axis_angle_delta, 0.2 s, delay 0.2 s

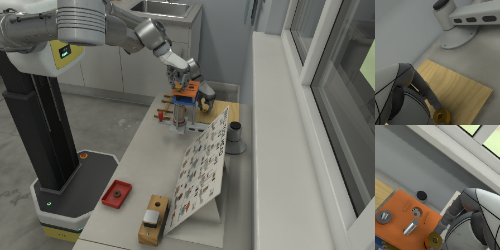R 597 -49 291, -1 1 -100, 100 -4 -1, 11, tips 15 31 134, 16 69 135, 7 48 68, -12 47 60. L 690 203 30, 0 0 -100, -94 34 0, 12, tips 15 -31 134, 17 -68 135, 7 -49 68, -11 -47 60. Base. Camera 779 -954 816, -12 78 -61, 98 19 5

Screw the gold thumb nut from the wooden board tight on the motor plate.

right position: -0.1 0.1 0.1; rotation: -0.02 0.00 -1.00 48.9; gripper: 0.0; thumb: 0.0 1.2 -0.3; index: 0.2 -1.6 -0.5; middle: 0.0 0.0 0.0; ring: 0.0 0.0 0.0
left position: 0.0 0.0 0.0; gripper: 0.0; thumb: 0.2 -1.4 -0.3; index: 0.2 1.4 -0.4; middle: 0.0 0.1 0.1; ring: 0.0 0.0 0.0
base: 0.0 0.0 0.0
